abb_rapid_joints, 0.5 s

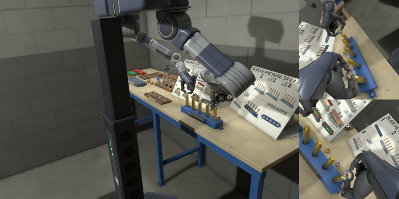R joints 70 52 -127 110 10 -50 55, 391 -130 122, 0 1 -100, 94 33 1, 16, tips 17 24 107, 17 67 107, 7 45 64, -10 42 57, -22 41 52. L joints 51 74 -124 92 108 -31 -62, 396 119 125, 1 0 -100, -9 100 0, 15, tips 18 -25 107, 18 -67 108, 6 -43 67, -10 -41 60, -21 -40 55. Torso joints 798. Base. Camera -407 -908 595, 43 83 -35, 87 -48 -8
T_ROB_R: MoveAbsJ [70.1,52.2,-127.2,110.4,9.8,-50.1,54.7], vmax, fine, tool0;
T_ROB_R: g_MoveTo 16.4;
T_ROB_R: Set_thumb [16.8,24.5,107.3];
T_ROB_R: Set_index [17.5,67.0,107.3];
T_ROB_R: Set_middle [6.6,44.9,64.2];
T_ROB_R: Set_ring [-10.3,42.5,57.4];
T_ROB_R: Set_little [-21.7,41.2,51.8];
T_ROB_L: MoveAbsJ [51.3,73.9,-124.1,92.0,107.8,-31.2,-62.1], vmax, fine, tool0;
T_ROB_L: g_MoveTo 15.1;
T_ROB_L: Set_thumb [17.5,-25.0,107.2];
T_ROB_L: Set_index [17.7,-66.8,107.8];
T_ROB_L: Set_middle [6.0,-43.4,67.5];
T_ROB_L: Set_ring [-10.2,-41.1,60.2];
T_ROB_L: Set_little [-21.1,-40.0,54.6];
Set_torso [798.0];
Set_base [0.0,0.0,0.0];

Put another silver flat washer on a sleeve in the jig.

T_ROB_R: MoveAbsJ [70.4,51.6,-127.8,109.7,9.0,-49.4,54.9], vmax, fine, tool0;
T_ROB_R: g_MoveTo 1.5;
T_ROB_R: Set_thumb [16.5,27.0,105.6];
T_ROB_R: Set_index [17.5,63.0,105.3];
T_ROB_R: Set_middle [6.6,45.0,64.2];
T_ROB_R: Set_ring [-10.6,41.9,57.2];
T_ROB_R: Set_little [-21.3,41.2,51.7];
T_ROB_L: MoveAbsJ [51.3,73.2,-124.3,91.6,107.5,-31.0,-62.4], vmax, fine, tool0;
T_ROB_L: g_MoveTo 11.2;
T_ROB_L: Set_thumb [17.8,-27.0,106.2];
T_ROB_L: Set_index [18.2,-63.4,106.6];
T_ROB_L: Set_middle [6.0,-43.4,67.6];
T_ROB_L: Set_ring [-10.2,-41.0,60.2];
T_ROB_L: Set_little [-20.7,-40.0,54.8];
Set_base [0.1,0.0,0.0];
